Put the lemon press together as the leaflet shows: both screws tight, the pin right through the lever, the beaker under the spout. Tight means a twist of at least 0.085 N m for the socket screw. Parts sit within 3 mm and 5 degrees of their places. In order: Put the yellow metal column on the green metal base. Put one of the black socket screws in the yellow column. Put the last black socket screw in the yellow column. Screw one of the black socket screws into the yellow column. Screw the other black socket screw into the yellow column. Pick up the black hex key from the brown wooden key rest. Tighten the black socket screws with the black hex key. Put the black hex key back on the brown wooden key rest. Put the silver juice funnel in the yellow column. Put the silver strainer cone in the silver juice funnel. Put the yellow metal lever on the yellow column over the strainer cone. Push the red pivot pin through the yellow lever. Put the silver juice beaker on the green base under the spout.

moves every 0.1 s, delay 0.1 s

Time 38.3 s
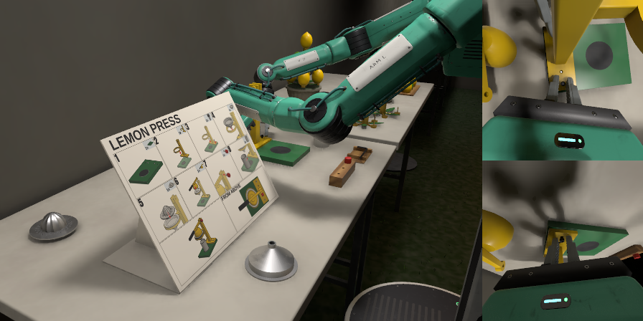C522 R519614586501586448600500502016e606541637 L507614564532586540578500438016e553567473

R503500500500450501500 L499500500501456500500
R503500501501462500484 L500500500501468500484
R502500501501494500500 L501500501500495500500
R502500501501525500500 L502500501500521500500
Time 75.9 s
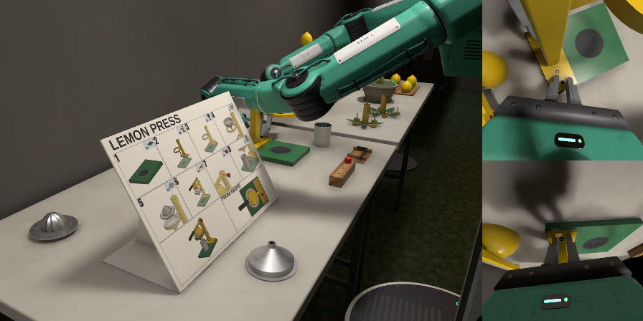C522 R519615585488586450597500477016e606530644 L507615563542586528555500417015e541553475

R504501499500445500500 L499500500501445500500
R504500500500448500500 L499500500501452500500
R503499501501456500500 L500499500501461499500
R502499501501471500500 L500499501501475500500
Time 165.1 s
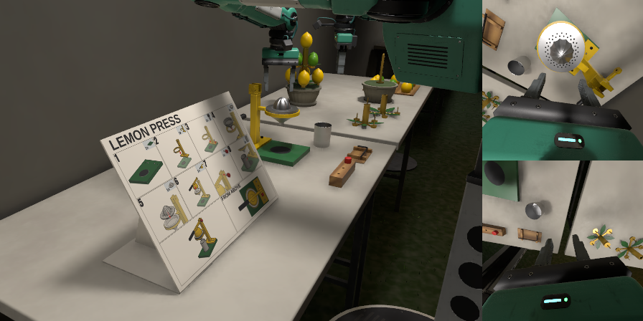C522 R586564610499600500511500599040e676513635 L530573578500600502400499507068e485492497

L463515545506520502500e510514516
L455518540504518502500e511515516
L450521532501515502500
L447525524498514501500
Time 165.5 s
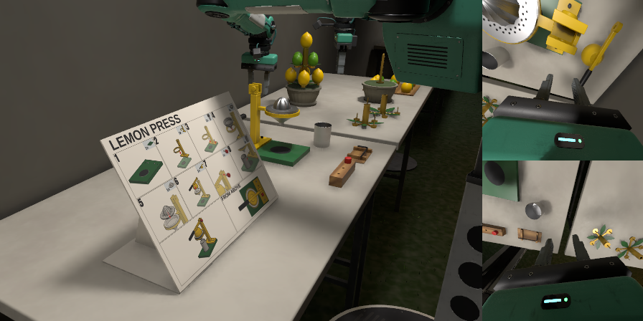C522 R586564610499600500511500599040e676513635 L512580597499600508406497533040e490499505

L450529515497511501500
L457535507496507501500
L470535501496504500500
L484530498
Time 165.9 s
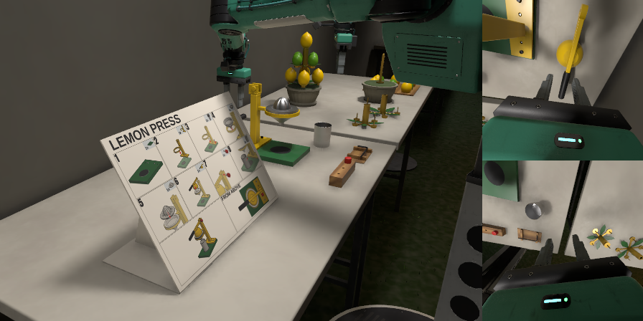C522 R586564610499600500511500599040e676513635 L492594604500600501411500546040e496509512

L495520497500501501500
L499510497
hold
hold
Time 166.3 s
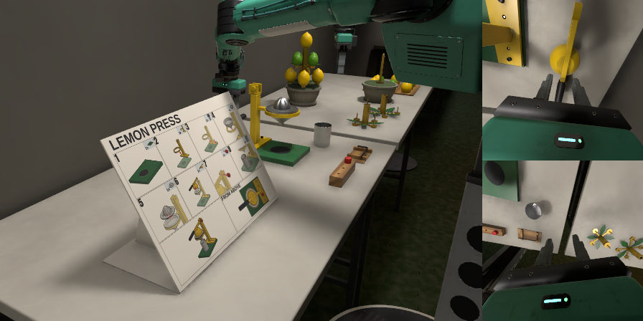C522 R586564610499600500511500599040e676513635 L490602603500600500412500548040e500515515

hold
hold
hold
L500498498
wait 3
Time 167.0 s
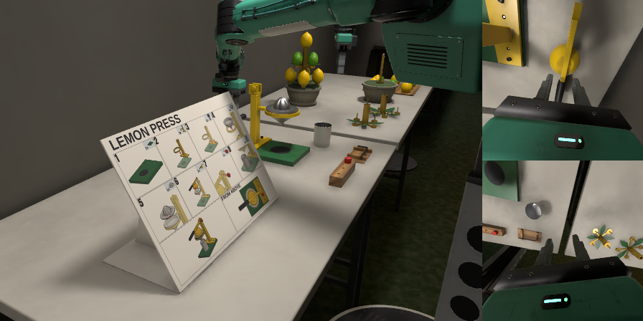C522 R586564610499600500511500599040e676513635 L490602603500600500412500548040e500515515

L500505498
L499511498
L499515499500499499500
L498515499
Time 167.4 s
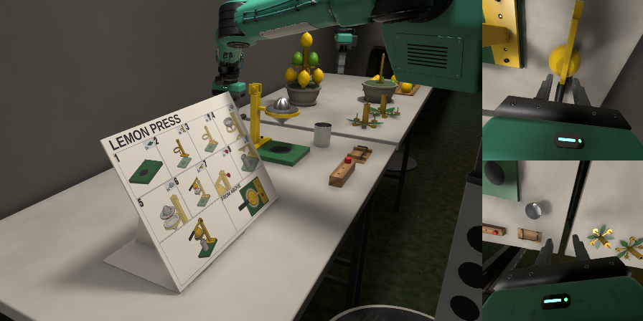C522 R586564610499600500511500599040e676513635 L490605603500600500412500547040e501517516

L499512498500500500500
L500508498
hold
hold
